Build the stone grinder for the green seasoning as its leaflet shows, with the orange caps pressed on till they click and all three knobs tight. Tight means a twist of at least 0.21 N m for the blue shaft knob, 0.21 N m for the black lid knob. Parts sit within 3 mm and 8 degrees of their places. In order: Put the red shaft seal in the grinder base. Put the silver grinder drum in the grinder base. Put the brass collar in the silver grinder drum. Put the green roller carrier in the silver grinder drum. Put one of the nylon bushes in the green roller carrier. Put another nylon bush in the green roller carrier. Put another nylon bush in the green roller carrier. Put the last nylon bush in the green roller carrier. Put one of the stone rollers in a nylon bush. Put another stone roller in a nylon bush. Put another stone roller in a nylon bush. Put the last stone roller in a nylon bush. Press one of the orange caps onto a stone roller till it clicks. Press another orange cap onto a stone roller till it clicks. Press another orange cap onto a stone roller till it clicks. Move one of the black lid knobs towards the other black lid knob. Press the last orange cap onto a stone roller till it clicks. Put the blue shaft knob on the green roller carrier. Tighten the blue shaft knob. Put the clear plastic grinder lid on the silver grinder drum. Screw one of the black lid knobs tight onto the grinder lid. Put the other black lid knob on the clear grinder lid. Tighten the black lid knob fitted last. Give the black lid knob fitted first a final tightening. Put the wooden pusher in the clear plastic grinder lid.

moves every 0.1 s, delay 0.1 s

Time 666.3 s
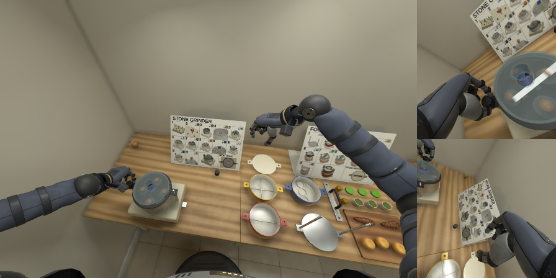C549 R551615350500600500428500570027t514518624i515575626m506544574r490540566l478539560e619588278 L412665326501600499490499401005t504469625i527442625m507456570r490458562l478460556e366576248 E500549

Lt495499499i505497500
Lt495500499i505496500
Lt499502500i500495500
Lt507506500i493493500
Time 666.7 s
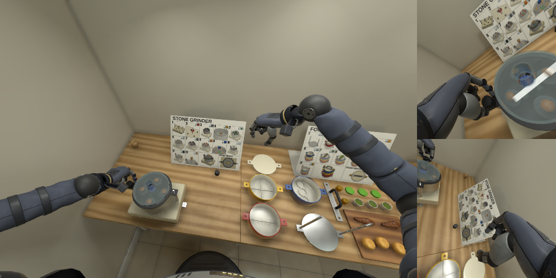C549 R551615350500600500428500570027t514518624i515575626m506544574r490540566l478539560e620588278 L412665326501600499490499401007t499469624i532439625m507456570r490458562l478460556e367576248 E500549

Lt514507500i486493500
Lt516505500i485495500
Lt511500499i491500499
Lt505492499i497508499
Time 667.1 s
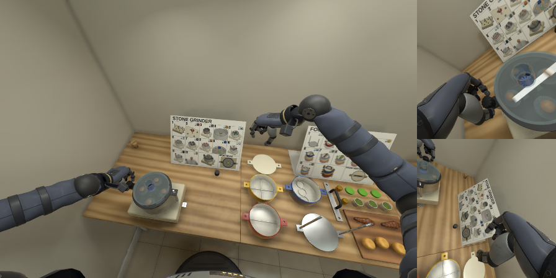C549 R551615350500600500428500570027t514518624i515575626m506544574r490540566l478539560e620588278 L412665326501600499489499401017t515476625i516432625m507456570r490458562l478460556e367576248 E500549

Lt501486497i501514497
Lt501485497i502515497
Lt497487497
Li503514496
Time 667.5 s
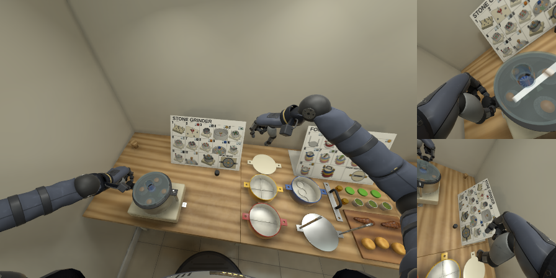C549 R551615350500600500428500570027t514518624i515575626m506544574r490540566l478539560e620588278 L413665326501600499489499401011t517472624i515436625m507456570r490458562l478460556e367576248 E500549

Lt496486497i504514496
Lt496485497i505514496
Lt496484497i505515496
Lt497483496
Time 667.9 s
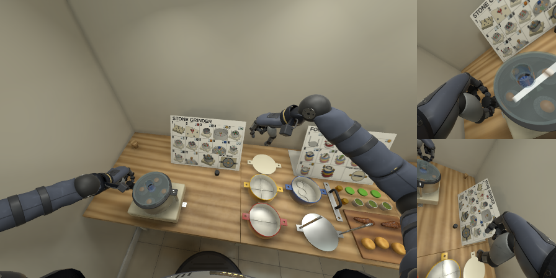C549 R551615350500600500428500570027t514518624i515575626m506544574r490540566l478539560e620588278 L412665326501600499489499401010t511471625i522438626m507456570r490458562l478460556e367576248 E500549

Lt498482497i501515496
L500501501i500515496
Lt502482497
Lt496497500i504499500
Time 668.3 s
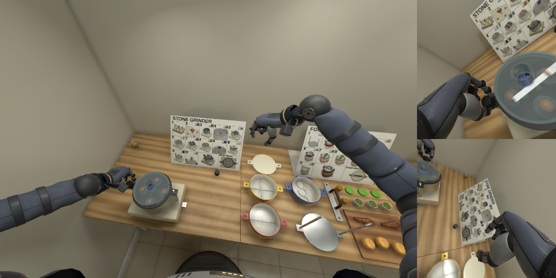C549 R551615350500600500428500570027t514518624i515575626m506544574r490540566l478539560e619588278 L412665326501600499490499401004t503469625i528444625m507456570r490458562l478460556e367576248 E500549

Lt495500500i505495500
Lt498501499i503494500
Lt504505499i497493500
Lt512507500i489492500
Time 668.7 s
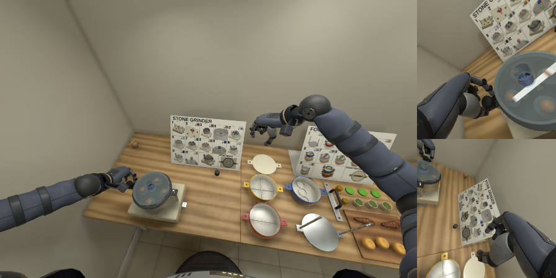C549 R551615350500600500428500570027t514518624i515575626m506544574r490540566l478539560e620588278 L412665326501600499489499401007t499470625i532438625m507456570r490458562l478460556e367576248 E500549

Lt517506500i485494500
Lt514502500i488498500
Lt507495499i494505499
Lt502488498i500512498
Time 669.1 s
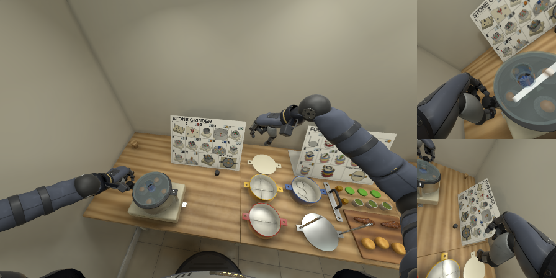C549 R551615350500600500428500570027t514518624i515575626m506544574r490540566l478539560e620588278 L413665326501600499489499401016t517475625i516432625m507456570r490458562l478460556e367576248 E500549

Lt501485497i502515497
Lt497487497i502514497
Li502513496
Lt496487497i503513496
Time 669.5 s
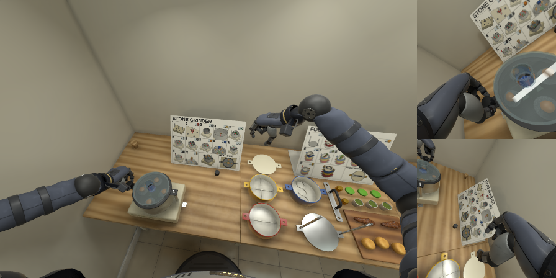C549 R551615350500600500428500570027t514518624i515575626m506544574r490540566l478539560e620588278 L413665326501600499489499401011t517472624i515436625m507456570r490458562l478460556e367576248 E500549

Lt496486496i505514495
Lt496484497
Lt496483497i504514496
Lt497482497i502514496
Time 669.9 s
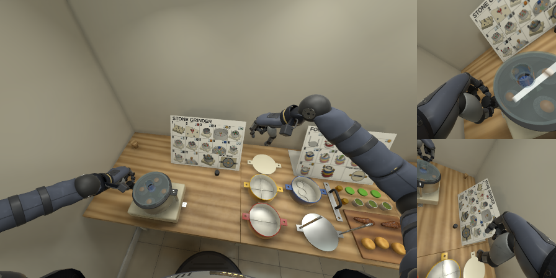C549 R551615350500600500428500570027t514518624i515575626m506544574r490540566l478539560e620588278 L413665326501600499489499401010t511472625i521438625m507456570r490458562l478460556e367576248 E500549

Lt499482497i501514496
Lt501482497i499514496
Lt496496499i504501500
Lt495499499i505497500
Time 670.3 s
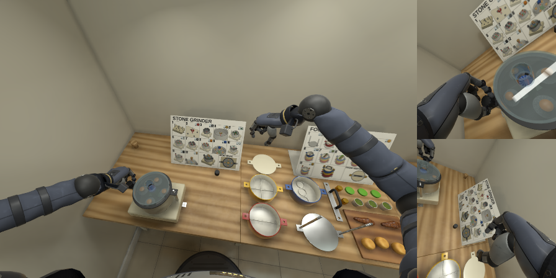C549 R551615350500600500428500570027t514518624i515575626m506544574r490540566l478539560e620588278 L413665326501600499490499401004t503468625i528443625m507456570r490458562l478460556e367576248 E500549

Lt496500499i505496500
Lt501503500i500494501
Lt509506500i492492500
Lt515507500i485493500
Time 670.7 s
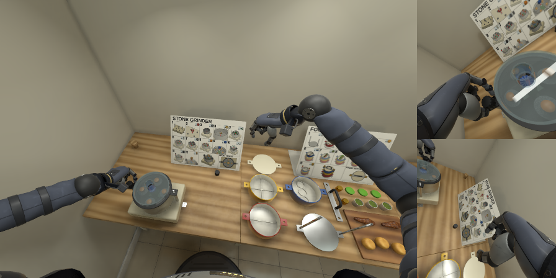C549 R551615350500600500428500570027t514518624i515575626m506544574r490540566l478539560e620588277 L412665326501600499489499401009t500471624i531437625m507456570r490458562l478460556e367576248 E500549

Lt516505500i486495500
Lt510498499i492502499
Lt504491498i498509498
Lt501485497i501515497
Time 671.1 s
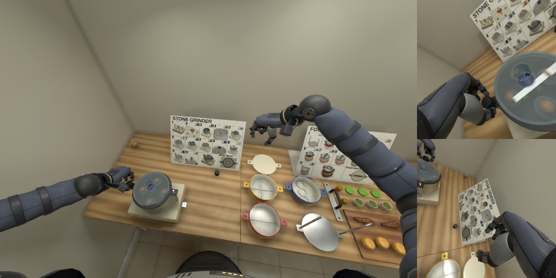C549 R551615350500600500428500570027t514518624i515575626m506544574r490540566l478539560e620588278 L413665326501600499489499401013t517473624i515435625m507456570r490458562l478460556e367576248 E500549

Lt497486497i502514497
hold
Lt496487497i503513496
Lt497486497i504514496
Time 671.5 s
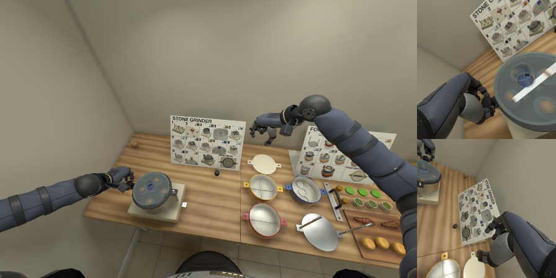C549 R551615350500600500428500570027t514518624i515575626m506544574r490540566l478539560e619588278 L413665326501600499489499401011t516472624i516436625m507456570r490458562l478460556e367576248 E500549

Lt496485497i504514496
Lt496484497i504514496
Lt497483497i503514496
Lt499482497i502514496
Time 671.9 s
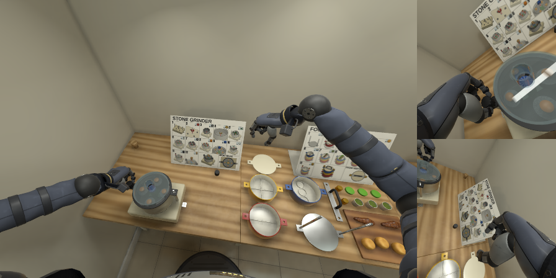C549 R551615350500600500428500570027t514518624i515575626m506544574r490540566l478539560e619588278 L413665326501600499490499401008t508471625i524439625m507456570r490458562l478460556e367576248 E500549

L499501501t501482497i500514496
Lt496495499i504501500
Lt495498499i504498500
Lt495500499i505496500
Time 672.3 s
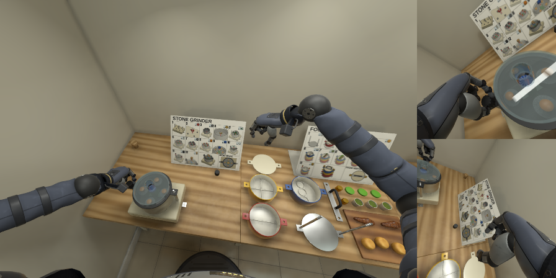C549 R551615350500600500428500570027t514518624i515575626m506544574r490540566l478539560e620588278 L412665326501600499490499401004t502469625i529442625m507456570r490458562l478460556e367576248 E500549

Lt499502500i502495500
Lt506506500i495493500
Lt513507500i487492500
Lt516506500i484494500
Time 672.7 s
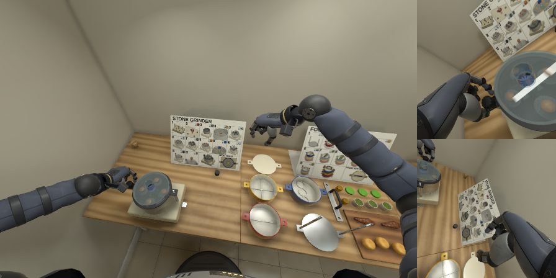C549 R551615350500600500428500570027t514518624i515575626m506544574r490540566l478539560e620588277 L412665326501600499489499401012t503472624i528435625m507456570r490458562l478460556e367576248 E500549

Lt512501500i489499500
Lt506494499i496507499
Lt502487498i501514498
Lt501484497i502515497
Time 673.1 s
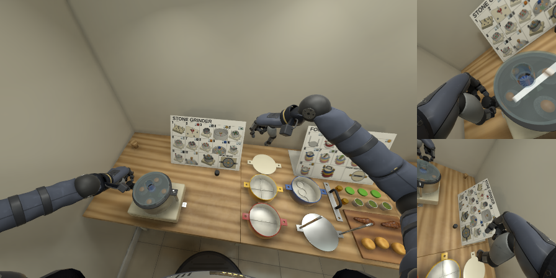C549 R551615350500600500428500570027t514518624i515575626m506544574r490540566l478539560e620588278 L412665326501600499489499401013t517473624i515434625m507456570r490458562l478460556e367576248 E500549

Lt497486497i502514497
Li503514496
Lt496486497i504514496
Lt496485496i504515495
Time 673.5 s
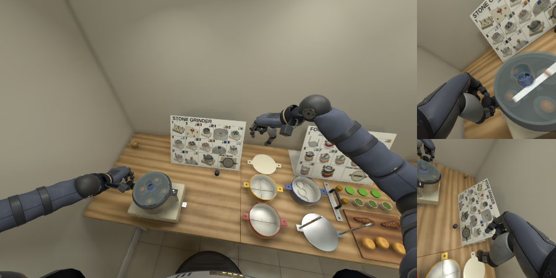C549 R551615350500600500428500570027t514518624i515575626m506544574r490540566l478539560e619588278 L413665326501600499489499401011t515472625i516436625m507456570r490458562l478460556e367576248 E500549

Lt496484496i504515495
Lt497483497i503515496
Lt499482497i503515496
Lt501482497i501514496
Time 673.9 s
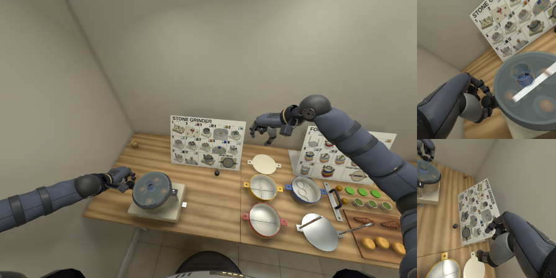C549 R551615350500600500428500570027t514518624i515575626m506544574r490540566l478539560e620588278 L413665326501600499489499401008t507471625i524439625m507456570r490458562l478460556e367576248 E500549

Lt503482497i499514496
Lt496497499i503499500
Lt495500500i504496501
Lt497502500i503495500
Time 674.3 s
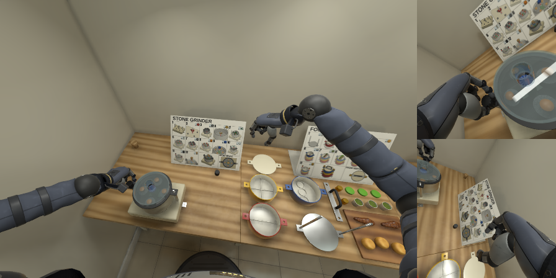C549 R551615350500600500428500570027t514518624i515575626m506544574r490540566l478539560e620588278 L412665326501600499490499401004t501468624i530443625m507456570r490458562l478460556e367576248 E500549

Lt502504500i498493500
Lt510507500i490492500
Lt516507500i485493500
Lt515503500i487497500
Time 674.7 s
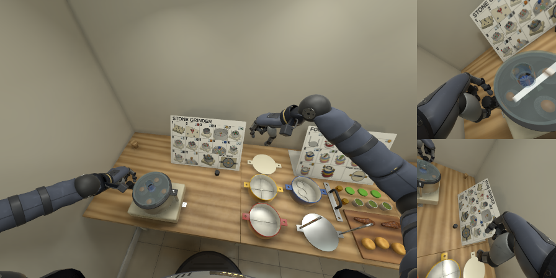C549 R551615350500600500428500570027t514518624i515575626m506544574r490540566l478539560e620588277 L412665326501600499489499401014t506474625i525433625m507456570r490458562l478460556e367576248 E500549

Lt509497499i494504499
Lt503489498i499511498
Lt501485497i502515497
Lt497486497i502514497
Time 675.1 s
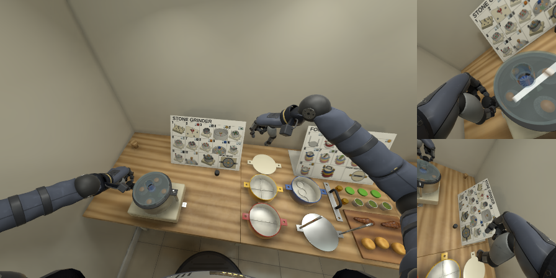C549 R551615350500600500428500570027t514518624i515575626m506544574r490540566l478539560e620588278 L412665326501600499489499401012t517472624i515435625m507456570r490458562l478460556e367576248 E500549

hold
Lt496486497i503514496
Lt496486497i504514496
Lt496485496i505515495
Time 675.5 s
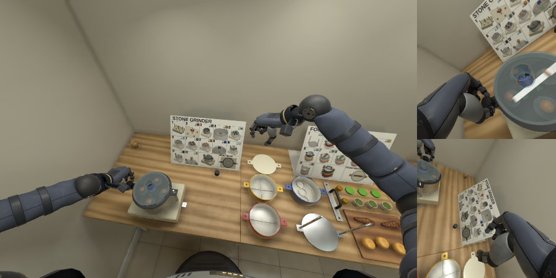C549 R551615350500600500428500570027t514518624i515575626m506544574r490540566l478539560e619588278 L413665326501600499489499401011t513472625i518436625m507456570r490458562l478460556e367576248 E500549

Lt497483496i504515495
Lt498482497i503515496
Lt500482497
Lt501482497i499514496
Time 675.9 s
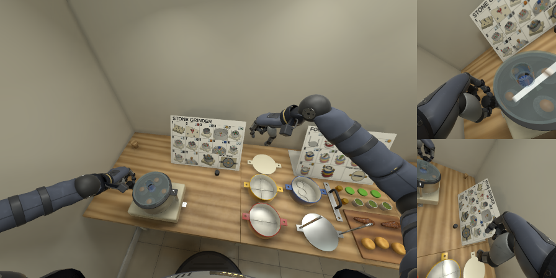C549 R551615350500600500428500570027t514518624i515575626m506544574r490540566l478539560e620588278 L413665326501600499490499401007t506470625i526441625m507456570r490458562l478460556e367576248 E500549

Lt496496500i503501500
Lt496499500i505498500
Lt496500499i505496500
Lt500502499i501494500
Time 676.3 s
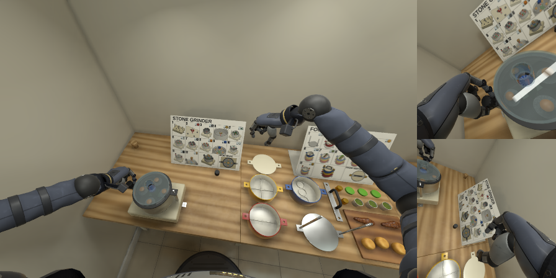C549 R551615350500600500428500570027t514518624i515575626m506544574r490540566l478539560e620588278 L412665326501600499490499401006t500469625i531440625m507456570r490458562l478460556e367576248 E500549

Lt507506499i493492500
Lt514507500i486493500
Lt516505500i485495500
Lt511500500i491501500
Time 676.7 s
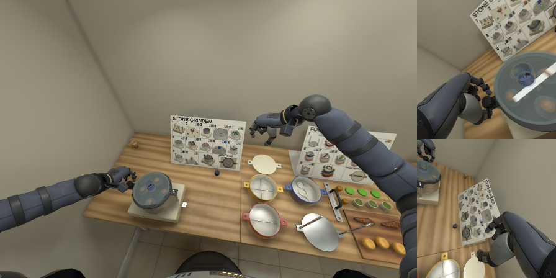C549 R551615350500600500428500570027t514518624i515575626m506544574r490540566l478539560e620588278 L412665326501600499489499401016t510475624i521432625m507456570r490458562l478460556e367576248 E500549

Lt505492499i497508499
Lt501486497i501514497
Lt501485497i502515497
Lt497487497
Lt496487497i503514496
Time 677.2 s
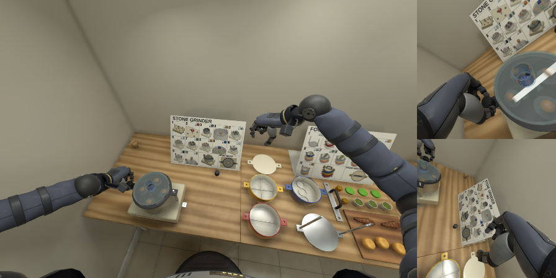C549 R551615350500600500428500570027t514518624i515575626m506544574r490540566l478539560e620588278 L413665326501600499489499401011t517472624i515435625m507456570r490458562l478460556e367576248 E500549

Lt496486496i504514495
Lt496485496i505515495
Lt496484497
Lt497483497i503515496
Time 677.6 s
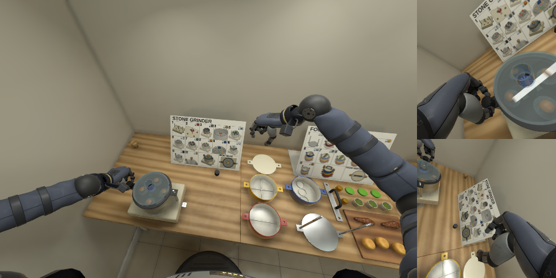C549 R551615350500600500428500570027t514518624i515575626m506544574r490540566l478539560e619588278 L413665326501600499489499401010t511472624i521437625m507456570r490458562l478460556e367576248 E500549

Lt499482497i502515496
Lt501482497
Li498513496
Lt496498500i503499500
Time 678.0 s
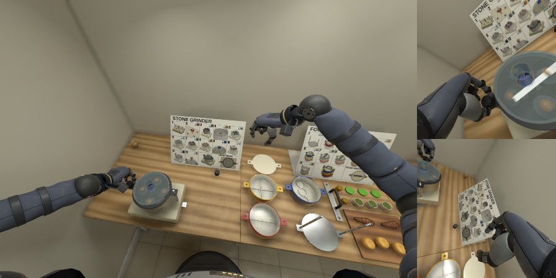C549 R551615350500600500428500570027t514518624i515575626m506544574r490540566l478539560e620588278 L412665326501600499490499401004t504468625i527443625m507456570r490458562l478460556e367576248 E500549

Lt495500500i505496500
L500501502t497502500i503495500
Lt504505499i497493500
Lt512507499i489492500
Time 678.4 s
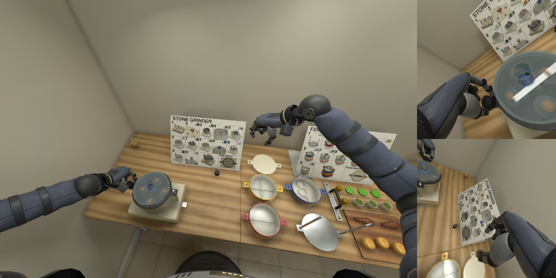C549 R551615350500600500428500570027t514518624i515575626m506544574r490540566l478539560e620588278 L412665326501600499490499401007t499469625i531440625m507456570r490458562l478460556e367576248 E500549

Lt517506500i485493500
Lt514502500i489498500
Lt507495499i494505499
Lt502488498i499512498
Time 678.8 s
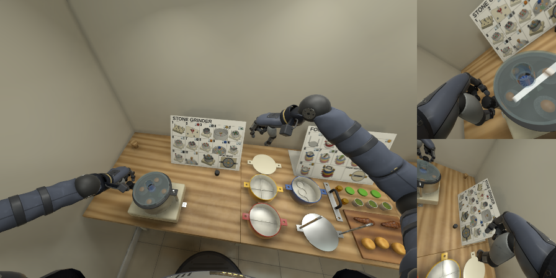C549 R551615350500600500428500570027t514518624i515575626m506544574r490540566l478539560e620588278 L412665326501600499489499401017t515476624i517431625m507456570r490458562l478460556e367576248 E500549

Lt501485497i502515497
Lt497486497i502514497
Li503514497
Lt496486497
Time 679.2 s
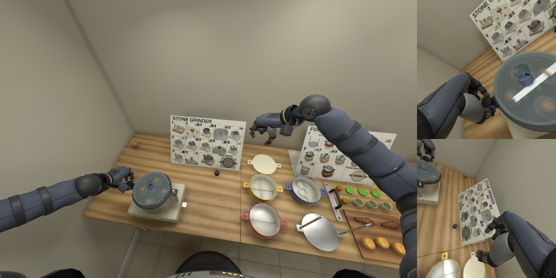C549 R551615350500600500428500570027t514518624i515575626m506544574r490540566l478539560e620588278 L413665326501600499489499401011t517472624i515436625m507456570r490458562l478460556e367576248 E500549

Lt496485497i504514496
Lt496484496i505514495
Lt497483496i505515495
Lt498482497i503515496
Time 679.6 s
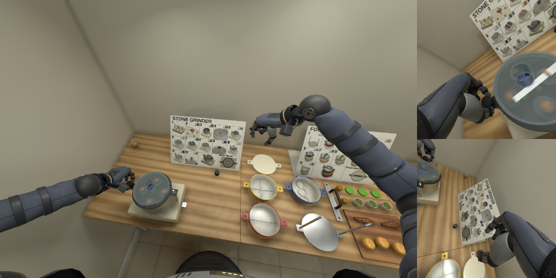C549 R551615350500600500428500570027t514518624i515575626m506544574r490540566l478539560e619588278 L413665326501600499489499401010t510472625i522438625m507456570r490458562l478460556e367576248 E500549

Lt500482497i500514496
Lt502482497i498513496
Lt496497500i503500500
Lt495499500i505497501
